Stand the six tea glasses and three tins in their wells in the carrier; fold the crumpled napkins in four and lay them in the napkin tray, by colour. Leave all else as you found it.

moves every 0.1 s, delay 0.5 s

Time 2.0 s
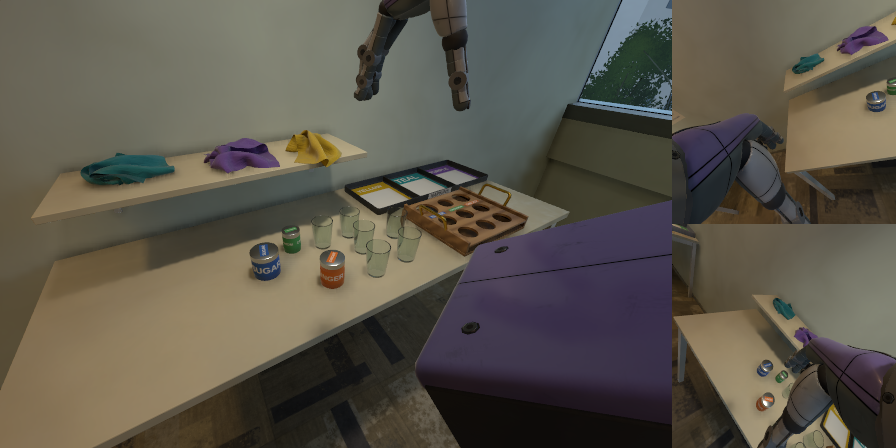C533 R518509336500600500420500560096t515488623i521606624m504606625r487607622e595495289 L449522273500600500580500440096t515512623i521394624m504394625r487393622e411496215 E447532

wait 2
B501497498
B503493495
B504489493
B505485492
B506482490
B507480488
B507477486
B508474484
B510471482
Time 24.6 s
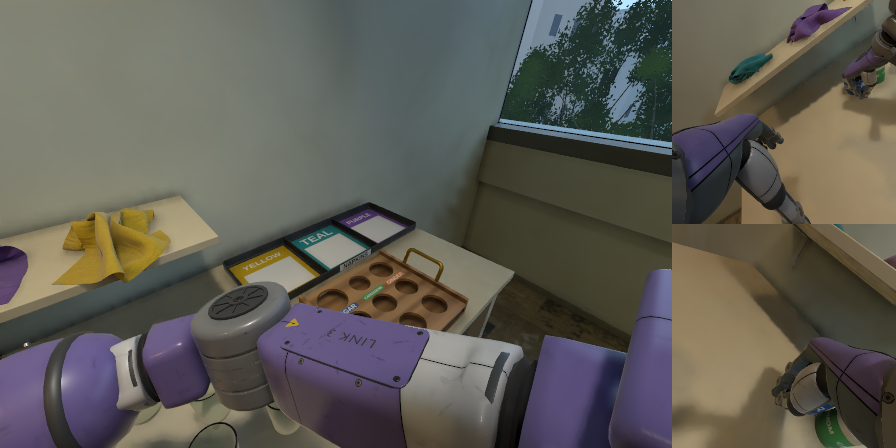C530 R385615279500600500410500544000t515544623i523550625m505548624r490540562e477558298 L364578208500600500566500425096t515512623i521394624m504394625r487393622e418575145 E459529

R512478510t500497500i500502500m500503500
R516484517t500492500i500508500m500508500
R519488522t500498500i500502500m500502500
R521492525t500494500i500506500m500506500
R520494524t500498500i500502500m500502500
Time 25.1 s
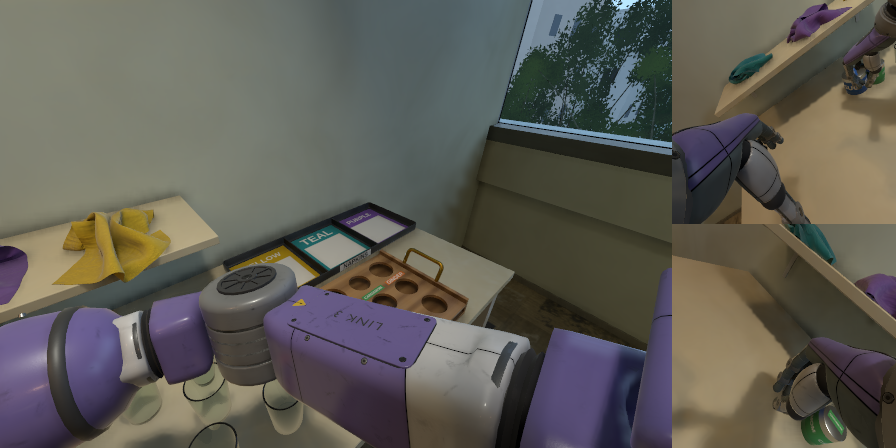C530 R387604280500600500410500544004t515537624i524556626m507557625r490540566e477554301 L364578208500600500566500425096t515512623i521394624m504394625r487393622e417575145 E459529

R518495522t500493500i500508500m500507500e520495518
R515495518t500498500i500502500m500502500
R512496514t500493500i500506500m500506500
R509498511t500490500i500510500m500510500
R504499505t500485500i500515500m500515500
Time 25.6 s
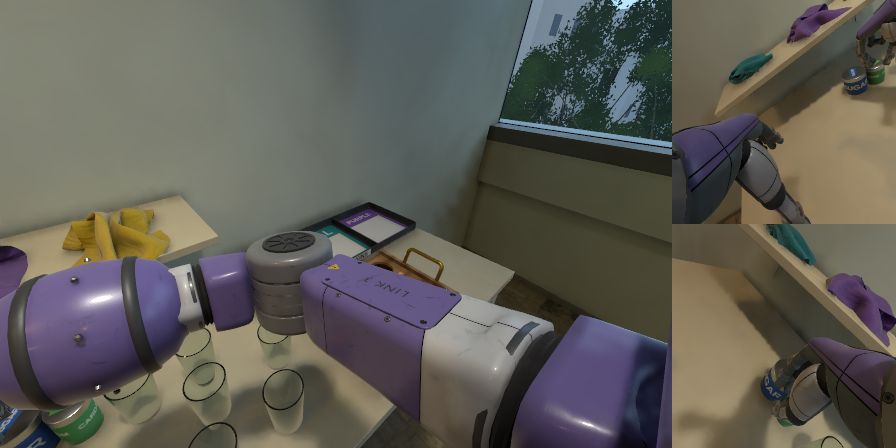C530 R397596290500600501410500544019t515530624i524564626m507564625r490540566e486550312 L364578208500600500566500425096t515512623i521394624m504394625r487393622e417575145 E459529

Rt500483500i500517500m500517500
R500500500t500482500i500517500m500517500
Rt500483500i500514500m500516500
Ri500510500
hold
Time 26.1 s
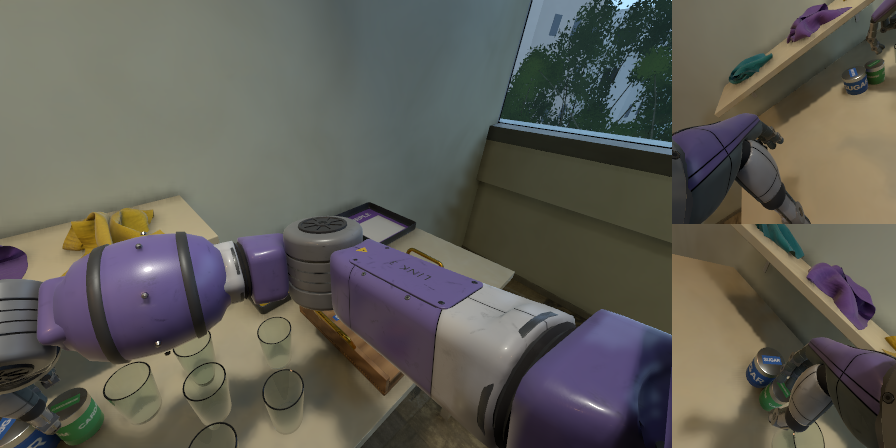C530 R403594298500600500410500544040t515519624i524575626m507575625r490540566e494549319 L364578208500600500566500425096t515512623i521394624m504394625r487393622e417575145 E459529

R497501500500501500500t500498500i500503500m500502500
R492504501500502500500
R486507501500503500500t500497500i500503500m500503500
R481509502500504500500
R478509502500505500500t501497499i500503499m500504499
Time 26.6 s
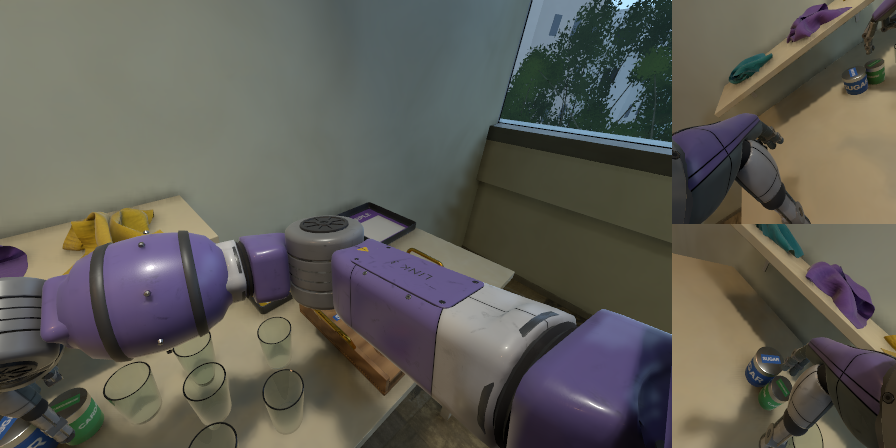C530 R404594298500600500410500544089t515495625i524599626m507599626r490540566e495549319 L364578208500600500566500425096t515512623i521394624m504394625r487393622e417575145 E459529

R477509503500506501500
R476509504500506501500
R475509505500506500500
R475508505500506500500
R476507505501506501500
